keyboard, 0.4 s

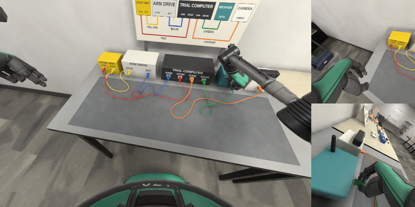R 420 475 468, 5 99 14, 94 0 -34, 8, tips 13 34 125, 25 58 126, 8 57 126, -10 43 56, -22 42 51. L -400 289 309, 32 95 3, 69 -21 -69, 20, tips 15 -29 124, 24 -64 126, 6 -64 125, -10 -40 66, -21 -39 60. Base. Head 0 49. Camera 527, 0 80 59, 100 0 0

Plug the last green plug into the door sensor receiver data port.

R> s2 x8 thumb 0 -4 3 index 1 2 1 middle 0 2 1
